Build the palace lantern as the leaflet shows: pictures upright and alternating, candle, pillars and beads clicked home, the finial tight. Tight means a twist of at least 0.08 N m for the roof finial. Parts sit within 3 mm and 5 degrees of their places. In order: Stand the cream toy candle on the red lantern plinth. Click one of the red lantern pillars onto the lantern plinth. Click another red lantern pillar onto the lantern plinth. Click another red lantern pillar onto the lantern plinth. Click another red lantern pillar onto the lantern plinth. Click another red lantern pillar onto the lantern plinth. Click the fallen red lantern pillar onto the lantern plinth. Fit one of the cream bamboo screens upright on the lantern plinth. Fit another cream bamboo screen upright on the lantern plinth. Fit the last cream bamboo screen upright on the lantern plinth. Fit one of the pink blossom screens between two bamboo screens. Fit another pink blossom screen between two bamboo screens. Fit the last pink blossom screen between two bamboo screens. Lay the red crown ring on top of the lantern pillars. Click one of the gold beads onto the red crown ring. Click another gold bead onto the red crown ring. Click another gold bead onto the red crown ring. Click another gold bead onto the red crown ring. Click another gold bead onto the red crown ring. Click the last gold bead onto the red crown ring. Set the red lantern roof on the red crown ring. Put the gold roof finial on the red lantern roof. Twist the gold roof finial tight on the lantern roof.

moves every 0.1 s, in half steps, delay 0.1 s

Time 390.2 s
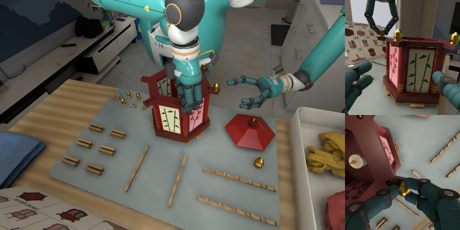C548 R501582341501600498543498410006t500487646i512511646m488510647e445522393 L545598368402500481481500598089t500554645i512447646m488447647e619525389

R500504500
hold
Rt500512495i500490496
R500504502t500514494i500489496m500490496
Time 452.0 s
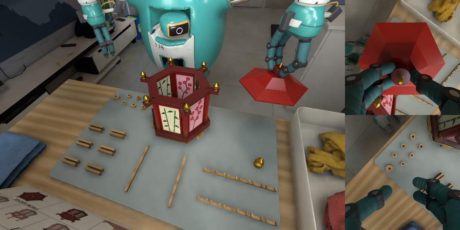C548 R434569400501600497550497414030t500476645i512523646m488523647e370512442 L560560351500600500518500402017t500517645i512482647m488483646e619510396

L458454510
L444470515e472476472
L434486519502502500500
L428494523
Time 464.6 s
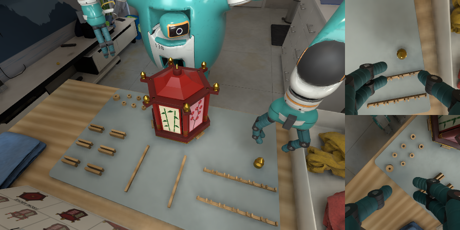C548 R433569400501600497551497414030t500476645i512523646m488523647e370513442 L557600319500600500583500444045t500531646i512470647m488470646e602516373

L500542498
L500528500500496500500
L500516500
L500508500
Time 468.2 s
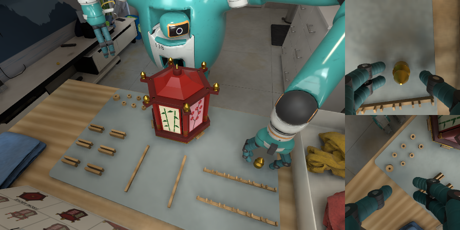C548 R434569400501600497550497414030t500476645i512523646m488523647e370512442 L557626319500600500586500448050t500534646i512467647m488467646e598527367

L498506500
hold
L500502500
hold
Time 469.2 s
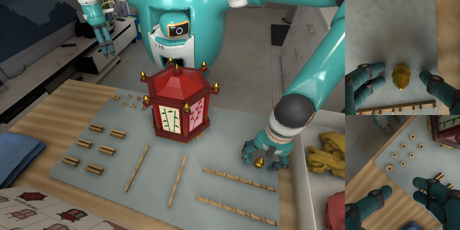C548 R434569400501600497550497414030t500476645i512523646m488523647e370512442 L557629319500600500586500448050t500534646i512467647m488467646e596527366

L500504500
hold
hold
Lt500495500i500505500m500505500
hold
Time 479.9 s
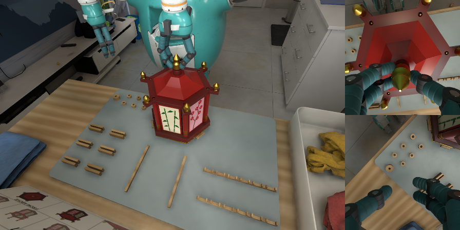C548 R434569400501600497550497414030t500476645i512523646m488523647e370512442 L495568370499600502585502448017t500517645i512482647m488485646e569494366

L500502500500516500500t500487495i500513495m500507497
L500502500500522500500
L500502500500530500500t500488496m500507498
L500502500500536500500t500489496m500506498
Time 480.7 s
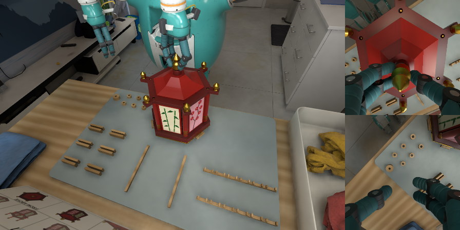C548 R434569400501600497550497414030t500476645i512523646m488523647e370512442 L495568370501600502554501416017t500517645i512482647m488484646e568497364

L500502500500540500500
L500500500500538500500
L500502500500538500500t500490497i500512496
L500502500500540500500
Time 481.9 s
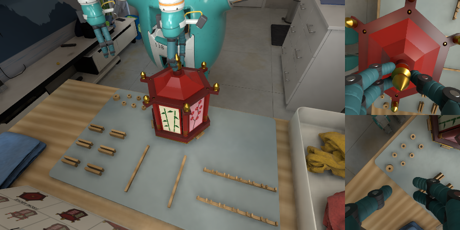C548 R434569400501600497550497414030t500476645i512523646m488523647e370512442 L495568370502600500473501404018t500518645i512482647m488484646e568502361

L500502500500538500500
L500502500500538498500
L500502500500540498500
L500502498500540500500
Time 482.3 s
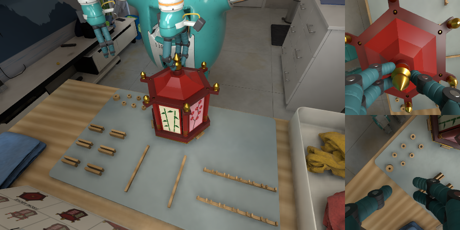C548 R434569400501600497550497414030t500476645i512523646m488523647e370512442 L495568371503600500447501415018t500518645i512482647m488484646e567504361

L502502498500538500500
L502500500500538500500
L500502500500538500500
L500502500500538500500
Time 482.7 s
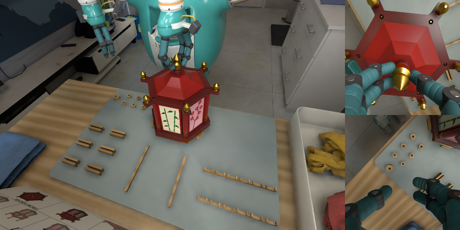C548 R434569400501600497550497414030t500476645i512523646m488523647e370512442 L495568371502600499425501434018t500518645i512482647m488484647e567505360

L500502500500538500500
L500502500500540500500
L500502500500538500500
L500502498500538500500
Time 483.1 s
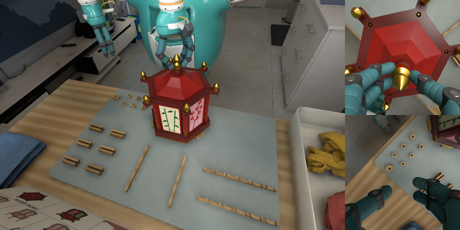C548 R434569400501600497550497414030t500476645i512523646m488523647e370512442 L495568371502600499409501459018t500518645i512482647m488484647e567507359

L500502498500538500500
L500502500500538500500
L500500500500540500500
L500502500500540500500
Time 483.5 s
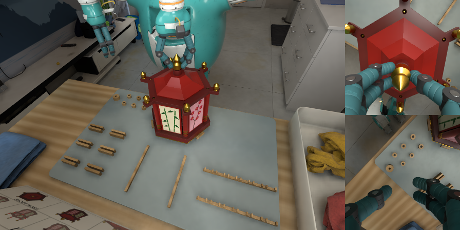C548 R434569400501600497550497414030t500476645i512523646m488523647e370512442 L495568371502600498401501490018t500518645i512482647m488484647e567509358

L500502500500538500500
L500502498500538500500
L500502498500538500500
L500502500500538500500
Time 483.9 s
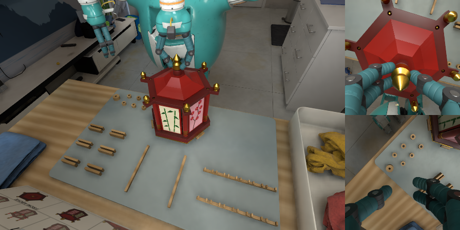C548 R434569400501600497550497414030t500476645i512523646m488523647e370512442 L495568371501600498401501515018t500518645i512482647m488484647e567511358

L500502500500538500500
L500500500500538500500
L500502500500538500500
L500502498500538500500
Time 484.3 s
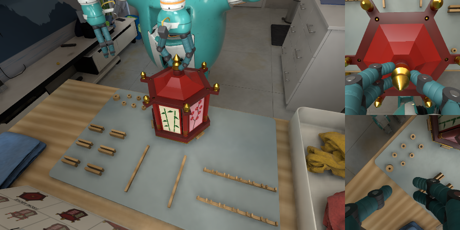C548 R434569400501600497550497414030t500476645i512523646m488523647e370512442 L495568371500600498411501546018t500518645i512482647m488484647e568513357

L500502498500538500500
L500502500500538500500
L500502500500540500500
L500502498500540500500
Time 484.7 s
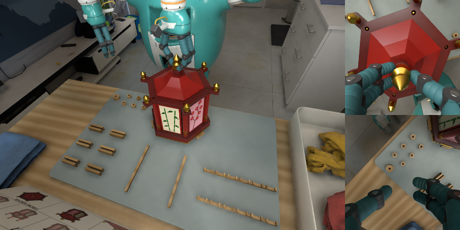C548 R434569400501600497550497414030t500476645i512523646m488523647e370512442 L495568371500600498428501569018t500518645i512482647m488484647e568515357

L500502498500538500500
L500502500500538500500
L500500500500538500500
L500502498500538500500
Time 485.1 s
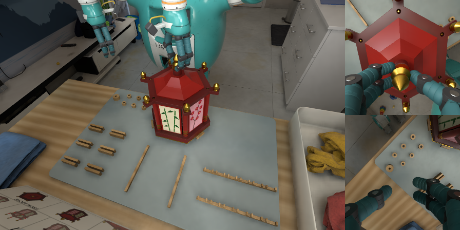C548 R434569400501600497550497414030t500476645i512523646m488523647e370512442 L495568371499600498451501587018t500518645i512482647m488484647e568517356

L500502498500538500500
L500502500500538500500
L500502500500538500500
L500502500500538500500
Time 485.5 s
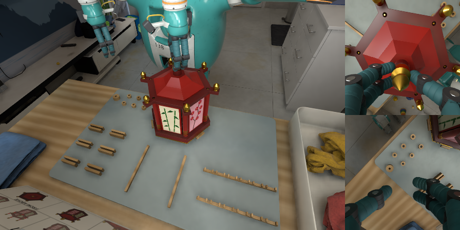C548 R434569400501600497550497414030t500476645i512523646m488523647e370512442 L495568371499600498474501597018t500518645i512482647m488484647e569518356

L500502500500540500500
L500500500500540500500
L500502498500538500500
L500502498500538500500
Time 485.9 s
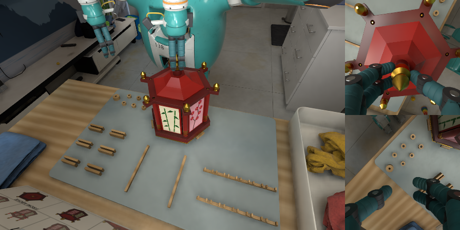C548 R434569400501600497550497414030t500476645i512523646m488523647e370512442 L495568371498600499507502600018t500518645i512482647m488484647e569520356

L500502500500538500500
L500502500500538500500
L500500500500538500500
L500502500500538500500
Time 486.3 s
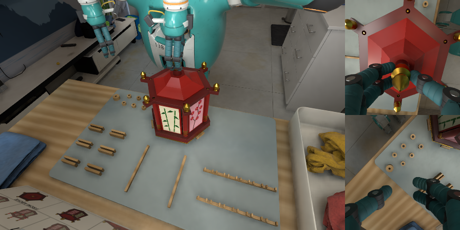C548 R434569400501600497550497414030t500476645i512523646m488523647e370512442 L496568371498600499531502595018t500518645i512482647m488484647e569522355

L500502498500538500500
L500502498500538500500
L500502500500538500500
L500502500500540500500
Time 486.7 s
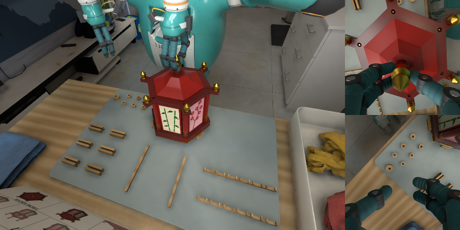C548 R434569400501600497550497414030t500476645i512523646m488523647e370512442 L496568371497600500560502580018t500518645i512482647m488484647e569524355

L500502500500538500500
L500502500500538500500
L498502500500538500500
L498500500500540500500
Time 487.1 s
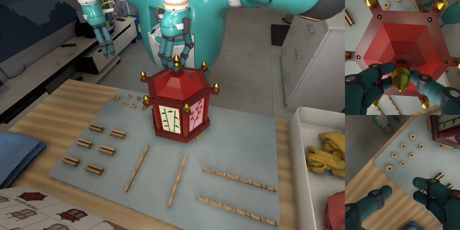C548 R434569400501600497550497414030t500476645i512523646m488523647e370512442 L496568371497600500578502563018t500518645i512482647m488484647e569525355

L500502500500540500500
L500502500500538500500
L500502500500538500500m500506498
L500502500500536500500
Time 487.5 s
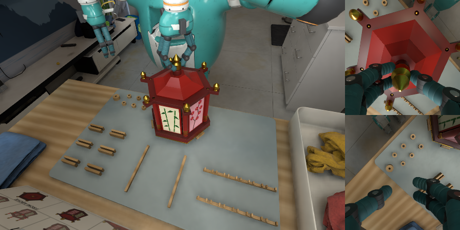C548 R434569400501600497550497414030t500476645i512523646m488523647e370512442 L496568371497600501594502534018t500518645i512482647m488484647e568528354

L500500500500524500500
hold
L500502500
hold
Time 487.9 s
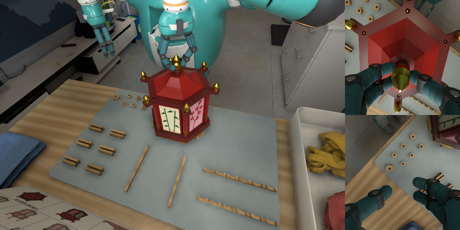C548 R434569400501600497550497414030t500476645i512523646m488523647e370512442 L496568370498600501597502524018t500518645i512481647m488484647e568528354

L500500500t500492497i500509497m500505498
Lt500497499i500504499m500502499
Lt500501500i500499500m500499500
Lt500502500i500498500m500498500
Lt500503500i500497500m500497500
Lt500504500i500496500m500496500
Lt500511500i500490500m500488500
Lt500511500m500488500
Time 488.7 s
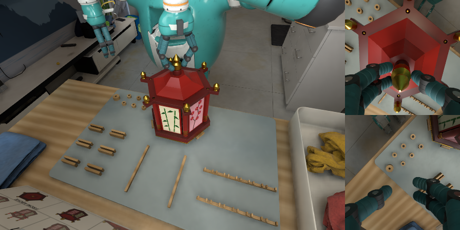C548 R434569400501600497550497414030t500476645i512523646m488523647e370512442 L496568370498600501597502524030t500524646i512476647m488478647e568528354

Lt500508500m500491500
hold
hold
hold
L500500500500500498500
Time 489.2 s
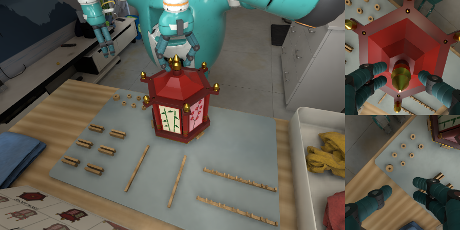C548 R434569400501600497550497414030t500476645i512523646m488523647e370512442 L496568370498600501597502524046t500532646i512469647m488469647e568528354

L498500500500500496500
L496500500498498496500
L498502500498478496500e496476502
L500500500498454498500e504464506
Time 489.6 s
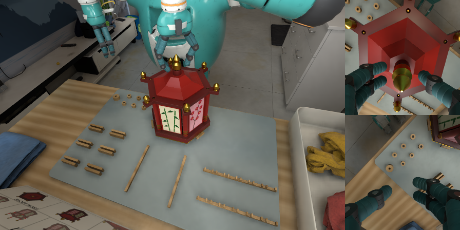C548 R434569400501600497550497414030t500476645i512523646m488523647e370512442 L495568370500600501597500526046t500532646i512469647m488469647e566528354

L500498500500426500500
L500500500500404500500
L500502500500394500500e504480504
L500500500500390500500
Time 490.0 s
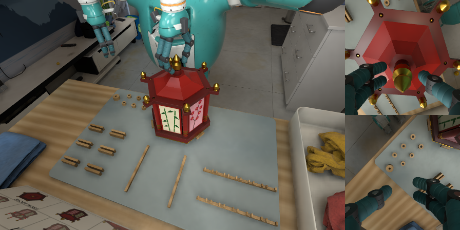C548 R434569400501600497550497414030t500476645i512523646m488523647e370512442 L495568370501600500566499575046t500532646i512469647m488469647e567522355

L500498502500388500500
L500498500498388500500
L500500500498390500500e504478508
L500502500500390500500
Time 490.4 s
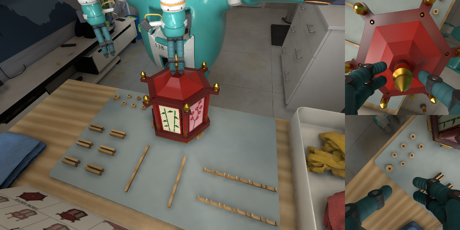C548 R434569400501600497550497414030t500476645i512523646m488523647e370512442 L495568371500600500489500599046t500532646i512469647m488469647e568518356

L500500500500390500500
L502502500500388500500
L500498500500390500500e502478506
L500500500500390500500
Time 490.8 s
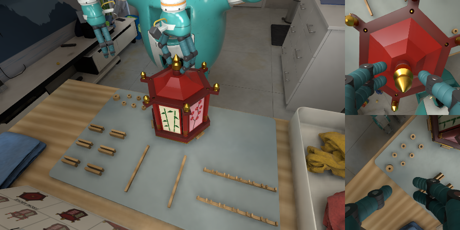C548 R434569400501600497550497414030t500476645i512523646m488523647e370512442 L495568371500600500414500552046t500532646i512469647m488469647e569513357

L500500500500390500500
L500498500500390500500
L500500500500390498500
L500502500500390498500
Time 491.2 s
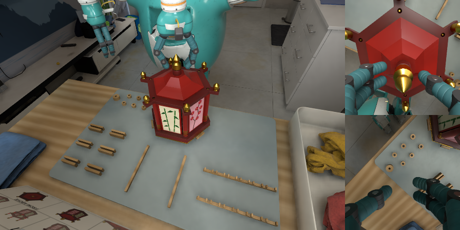C548 R434569400501600497550497414030t500476645i512523646m488523647e370512442 L495568371500600501404501473046t500532646i512469647m488469647e569510359

L500500500498390500500
L500500500498390500500
L500500500500390500500
L500500500500390500500
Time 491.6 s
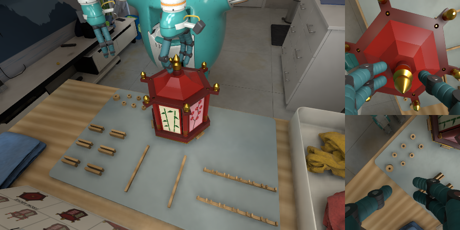C548 R434569400501600497550497414030t500476645i512523646m488523647e370512442 L495568371500600500454500411046t500532646i512469647m488469647e569507360

L500500500500390500500e498476510
L500500500500390500500
L500498500500390500500
L500498500500390500500
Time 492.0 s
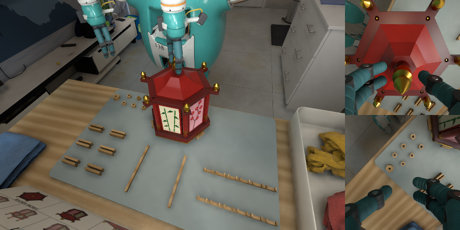C548 R434570400501600497550497414030t500476645i512523646m488523647e370513441 L495568371500600500524500403046t500532646i512469647m488469647e569503361

L500500500500402500500e496472514
L500500500500418498500
L500500498500442500500
L502502498500466500500
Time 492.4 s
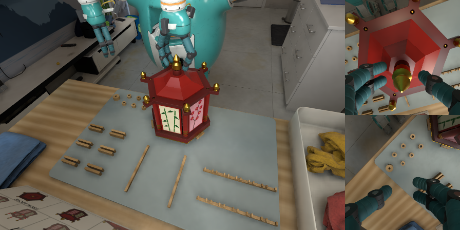C548 R433569400501600497550497414030t500476645i512523646m488523647e370512442 L495568371500600500582500442046t500532646i512469647m488469647e568498364

L502500498500484500500
hold
hold
hold
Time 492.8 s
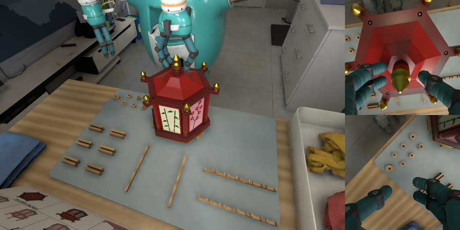C548 R434569400501600497550497414030t500476645i512523646m488523647e370512442 L495568370500600500586500448046t500532646i512469647m488469647e569498364

Lt500495500i500506500m500505500
hold
Lt500495500i500506500m500505500
Lt500495500i500506500m500505500
Lt500495500i500506500m500505500
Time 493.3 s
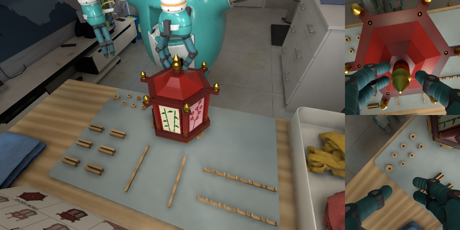C548 R434569400501600497550497414030t500476645i512523646m488523647e370512442 L495568370500600500585500448034t500526646i512476647m488475647e569498364

Lt500495500i500506500m500505500
Lt500495500i500506500m500505500
Lt500495500i500506500m500505500
Lt500495500i500501499m500505500
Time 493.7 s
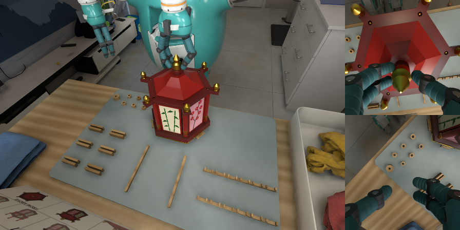C548 R434569400501600497550497414030t500476645i512523646m488523647e370512442 L495568370500600501585500448023t500521646i512481647m488480647e569498364

Lt500499500m500505500
Lm500502500
Lt500495498i500507498m500503498
Lt500491497i500509498m500505498
Lt500491497i500509498m500506498
hold
L500500500500502500500
L500500500500508500500t500491497
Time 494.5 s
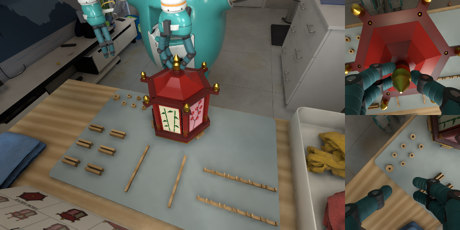C548 R434569400501600497550497414030t500476645i512523646m488523647e370512442 L495568370500600501585500448019t500519646i512482647m488483646e569498364

L500502500500514500500
L500504500500520500500m500506498
L500504500500526500500i500508498
L500504500500532500500t500490496i500509497
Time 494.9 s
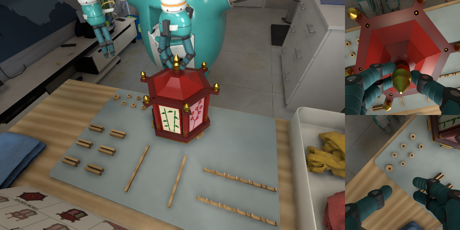C548 R434569400501600497550497414030t500476645i512523646m488523647e370512442 L495568370500600500580500440018t500518646i512483647m488483646e569498363

L500502500500536500500t500489496i500509497m500507498
L500502500500538500500
L500502500500540500500
L500502500500540500500
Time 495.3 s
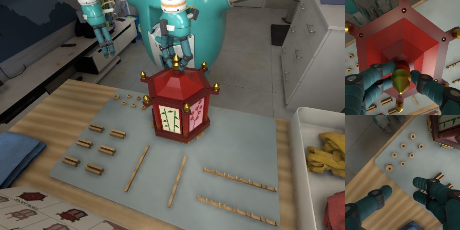C548 R434570400501600497550497414030t500476645i512523646m488523647e370512442 L495569370500600500559500419018t500518645i512483647m488483646e569501362

L500502500500538500500
L500502500500538500500
L500504500500540500500
L500502500500540500500
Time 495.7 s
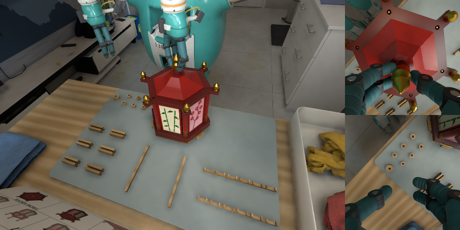C548 R434569400501600497550497414030t500476645i512523646m488523647e370512442 L495569370500600500537500407018t500518645i512483647m488483646e569502362

L500502500500538500500
L500502500500538500500
L502502500500540500500
L502502500500540498500
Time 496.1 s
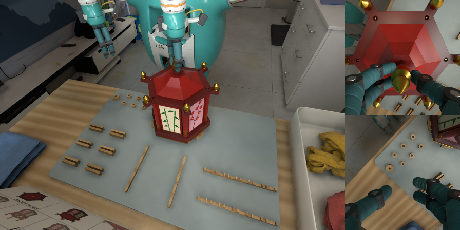C548 R434569400501600497550497414030t500476645i512523646m488523647e370512442 L495569370500600500505500400017t500518645i512483647m488483646e569504361

L500502500500538498500
L500504500500538500500
L500502500500538500500
L500502500500538500500
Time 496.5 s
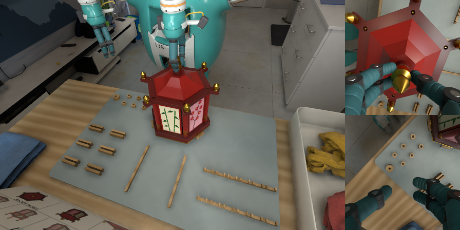C548 R434569400501600497550497414030t500476645i512523646m488523647e370512442 L495569370500600500480500402017t500518645i512483647m488483646e569506360

L500502500500540500500
L502502500500540500500
L500502500500538500500
L500502500500538500500
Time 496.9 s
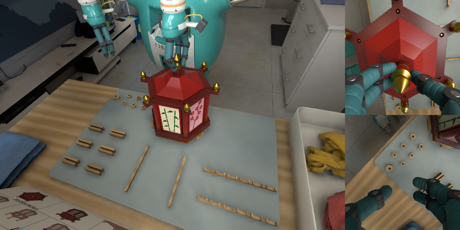C548 R433569400501600497550497414030t500476645i512523646m488523647e370512442 L495569370500600500449500414017t500518645i512483647m488483646e569508359

L502502498500538500500
L502502498500540500500
L500502500500538500500
L500504500500538500500
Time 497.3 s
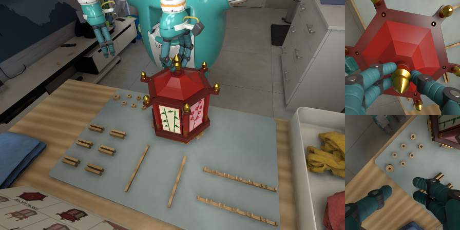C548 R433569400501600497550497414030t500476645i512523646m488523647e370512442 L495569370500600500430500429017t500518645i512483647m488483646e569509359

L500502500500538500500
L500502500500540500500m500508497
L500502498502540500500
L500502498500538500500
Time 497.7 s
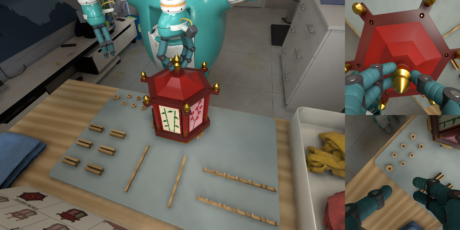C548 R434569400501600497550497414030t500476645i512523646m488523647e370512442 L495569370500600500412500452017t500518645i512483647m488483646e569511358

L500502498500538500500
L500502500500538500500
L500502498500538500500
L500502498500538500500
